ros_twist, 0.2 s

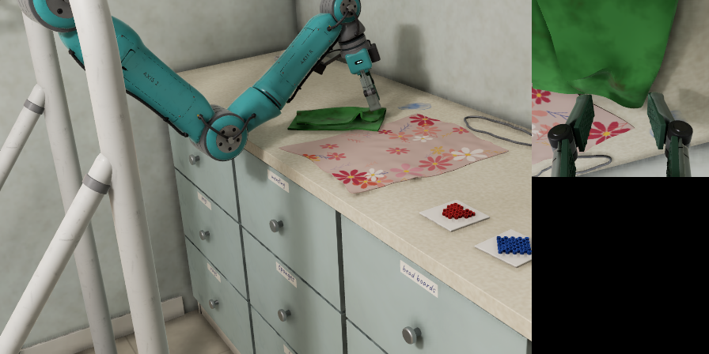R 982 -1 45, 25 -16 -96, 54 84 0, 51. Camera 35 -1389 600, 39 83 -40, 89 -46 -9

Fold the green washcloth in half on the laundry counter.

twist: {linear: {x: 0.000, y: 0.001, z: 0.006}, angular: {x: 0.00, y: -0.01, z: 0.00}}
gripper: {position: 0.054}
